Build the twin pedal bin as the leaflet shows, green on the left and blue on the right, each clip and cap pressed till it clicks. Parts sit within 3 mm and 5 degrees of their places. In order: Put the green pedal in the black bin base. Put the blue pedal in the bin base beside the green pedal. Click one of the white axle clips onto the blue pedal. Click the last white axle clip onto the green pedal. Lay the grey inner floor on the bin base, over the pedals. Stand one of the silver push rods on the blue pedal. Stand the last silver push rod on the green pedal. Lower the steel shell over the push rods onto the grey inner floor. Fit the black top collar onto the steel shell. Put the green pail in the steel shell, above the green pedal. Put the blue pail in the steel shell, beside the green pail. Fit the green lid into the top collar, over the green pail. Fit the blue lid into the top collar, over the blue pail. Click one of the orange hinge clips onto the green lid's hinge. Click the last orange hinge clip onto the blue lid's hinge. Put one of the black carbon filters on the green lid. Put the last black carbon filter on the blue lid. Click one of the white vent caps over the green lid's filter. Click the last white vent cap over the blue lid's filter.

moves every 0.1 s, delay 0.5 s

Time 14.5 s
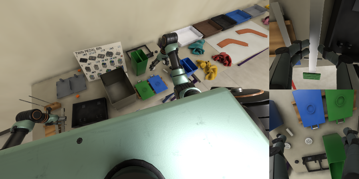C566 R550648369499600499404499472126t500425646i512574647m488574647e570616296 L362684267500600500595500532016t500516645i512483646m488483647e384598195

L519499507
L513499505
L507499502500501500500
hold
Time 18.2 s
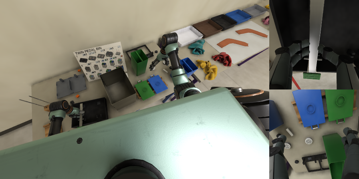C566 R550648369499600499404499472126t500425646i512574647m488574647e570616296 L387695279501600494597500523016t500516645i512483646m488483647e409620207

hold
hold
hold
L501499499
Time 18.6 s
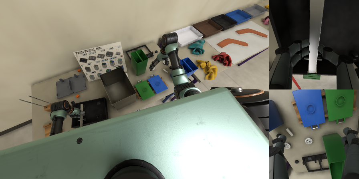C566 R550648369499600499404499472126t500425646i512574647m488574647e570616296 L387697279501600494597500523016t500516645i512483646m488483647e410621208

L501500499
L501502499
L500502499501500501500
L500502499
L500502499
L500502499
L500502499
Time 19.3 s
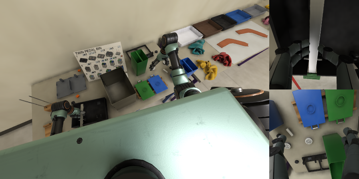C566 R550648369499600499404499472126t500425646i512574647m488574647e570616296 L387698279501600494597500523016t500516645i512483646m488483647e410621208

L500503499
L501503499
L501503498
L500502498
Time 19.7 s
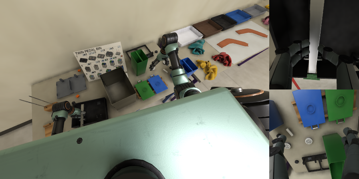C566 R550648369499600499404499472126t500425646i512574647m488574647e570616296 L387699279500600495597501523016t500516645i512483646m488483646e410621208

L500502498
L501498499
L501497499
hold
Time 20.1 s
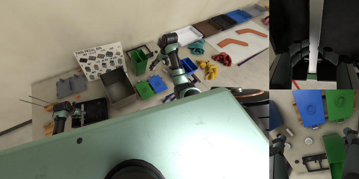C566 R550648369499600499404499472126t500425646i512574647m488574647e570616296 L387701279500600495597501523016t500516645i512483646m488483646e411622208

hold
hold
hold
hold
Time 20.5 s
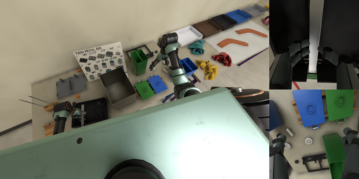C566 R550648369499600499404499472126t500425646i512574647m488574647e570616295 L387701279500600495597501523016t500516645i512483646m488483646e411622208

hold
L500499498
hold
L500500498
L501500499
L501501499
L501501499
L500501499
L500501499
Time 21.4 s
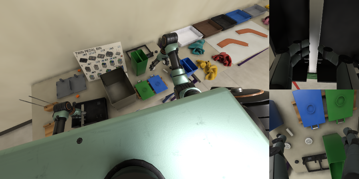C566 R550648369499600499404499472126t500425646i512574647m488574647e570616295 L387701279500600495597501523016t500516645i512483646m488483646e411622208

L500501499
L500502499
hold
L500499499
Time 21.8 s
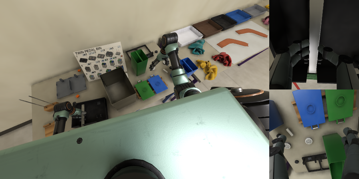C566 R550648369499600499404499472126t500425646i512574647m488574647e570616296 L387702279500600495597501523016t500516645i512483646m488483646e411622209

hold
hold
hold
hold
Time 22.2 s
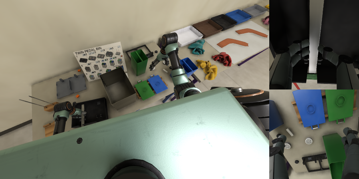C566 R550648369499600499404499472126t500425646i512574647m488574647e569616296 L387702279500600495597501523016t500516645i512484646m488483646e411622209

hold
Lt500484494i500514495m500514495
Lt500494498i500505498m500505498
Lt500501500i500499500m500499500
Lt500502500i500498500m500498500
Lt500503500i500497500m500497500
Lt500503500i500496500m500496500
Lt500509500i500491500m500491500
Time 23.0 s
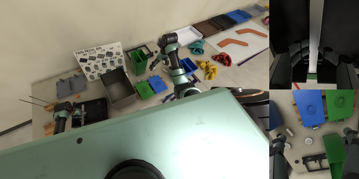C566 R550648369499600499404499472126t500425646i512574647m488574647e569616296 L387702279500600495597501523017t500517645i512483646m488483646e411622209

hold
hold
hold
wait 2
L500492500501500500500t500502500i500498500m500498500
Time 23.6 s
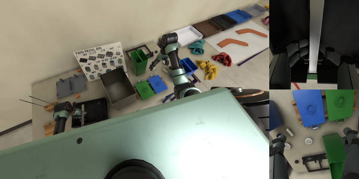C566 R550648369499600499404499472126t500425646i512574647m488574647e570616296 L387702279500600495597501523028t500523645i512478647m488477647e411622209

L500484500
L499472499502500501500t500502500
L497464497503500501500
L489463493503499500500
L478469488503497500500
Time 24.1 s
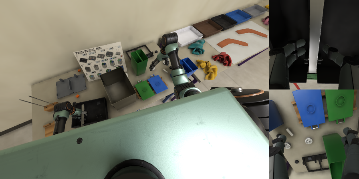C566 R550648369499600499404499472126t500425646i512574647m488574647e569616296 L387702279500600495597501523039t500529645i512472647m488472647e411622208

L469482485502496500500
L463494482500495500500
L460500481500494499500
L460500481500494500500
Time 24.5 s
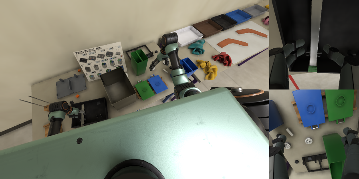C566 R550648369499600499404499472126t500425646i512574647m488574647e569616296 L386690279499600498597501523043t500531645i512471647m488470647e403616202

L460499481500494500500
L462498481500495500500
L462498481500495500500
L462499481500494501500
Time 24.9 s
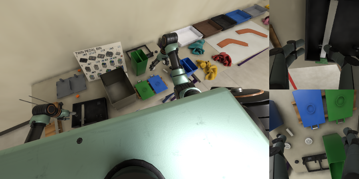C566 R550648369499600499404499472126t500425646i512574647m488574647e570616296 L373684273499600500596501529043t500531645i512471647m488470647e389604197

L463502482500494501500
L464505483500495500500
L475514488501497500500
L488521493
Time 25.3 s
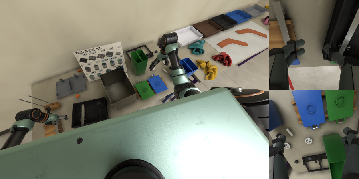C566 R550648369499600499404499472126t500425646i512574647m488574647e570616296 L358684266500600500593500536043t500531645i512470647m488470647e382596195

L497520496500499501500
L500513498
L501506499
hold
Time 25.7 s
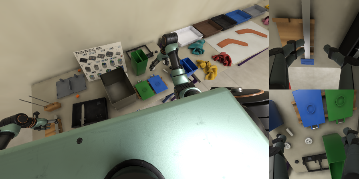C566 R550648369499600499404499472126t500425646i512574647m488574647e570616296 L340686258500600500590500544043t500531645i512470647m488470647e378592197

L501499500
hold
hold
L501503499
